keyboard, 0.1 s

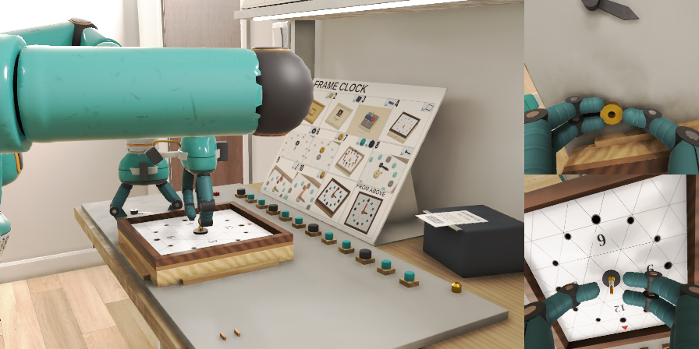R -102 278 870, -1 100 1, -30 -1 96, 24, tips 0 -22 130, 12 20 131, -12 19 131. L -216 326 984, -1 100 -1, 98 1 22, 19, tips 0 20 129, 12 -16 131, -12 -15 131. Base. Camera 337, 0 22 97, 100 1 0

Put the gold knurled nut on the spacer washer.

R> d6 r7 s1 e2 z2 L> r5 x16 thumb 0 -2 -2 index 0 1 -1 middle 0 2 -1
